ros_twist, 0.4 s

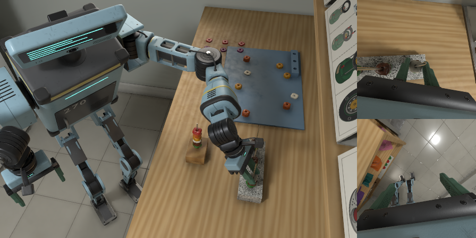R 431 -291 243, 0 0 -100, 0 -100 0, 110. L 738 266 103, 53 23 -82, 40 -92 0, 32. Base. Camera 1048 -246 1055, -53 38 -76, 62 78 -4

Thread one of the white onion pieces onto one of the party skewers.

right_twist: {linear: {x: 0.000, y: 0.000, z: 0.000}, angular: {x: 0.00, y: 0.00, z: 0.00}}
right_gripper: {position: 0.110}
left_twist: {linear: {x: 0.000, y: 0.000, z: -0.001}, angular: {x: -0.01, y: 0.02, z: 0.00}}
left_gripper: {position: 0.048}
cmd_vel: {linear: {x: 0.000, y: 0.000}, angular: {z: 0.000}}
